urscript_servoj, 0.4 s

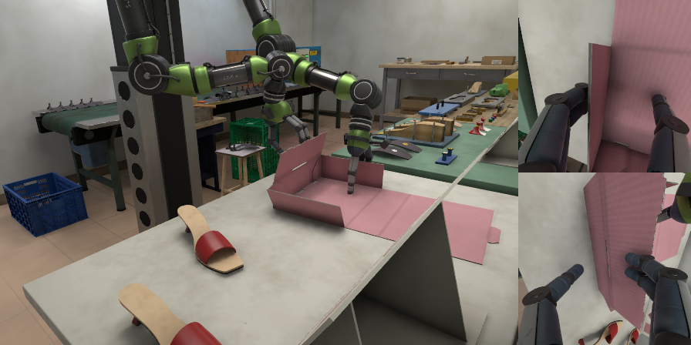R joints -41 1 96 8 -107 43, 416 38 924, 47 0 -88, 88 1 47, 59, tips 0 -39 145, 12 37 147, -12 37 147. L joints -6 22 54 26 -75 89, 580 157 835, 1 26 -97, 0 -97 -26, 74, tips 0 78 144, 12 -12 146, -12 -13 146. Torso joints 779. Base. Camera 924 -817 1213, -56 76 -34, 81 58 -4
servoj([-0.7214, 0.0231, 1.6805, 0.1434, -1.8610, 0.7426]) # right
rq_move(136) # right
set_thumb([0.000, -0.039, 0.145]) # right
set_index([0.012, 0.037, 0.147]) # right
set_middle([-0.012, 0.037, 0.147]) # right
servoj([-0.1091, 0.3916, 0.9343, 0.4489, -1.3004, 1.5581]) # left
rq_move(106) # left
set_thumb([0.000, 0.078, 0.144]) # left
set_index([0.012, -0.012, 0.146]) # left
set_middle([-0.012, -0.013, 0.146]) # left
set_torso([0.779])
set_base([0.000, 0.000, 0.0000])

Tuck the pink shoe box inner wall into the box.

servoj([-0.6520, 0.1092, 1.5611, 0.1688, -1.8851, 0.6770]) # right
rq_move(132) # right
set_thumb([0.000, -0.039, 0.146]) # right
set_index([0.012, 0.038, 0.147]) # right
set_middle([-0.012, 0.039, 0.147]) # right
servoj([-0.1216, 0.3995, 0.9067, 0.4184, -1.2825, 1.5725]) # left
rq_move(114) # left
set_thumb([0.000, 0.074, 0.146]) # left
set_index([0.012, -0.011, 0.146]) # left
set_base([0.000, 0.000, -0.0004])
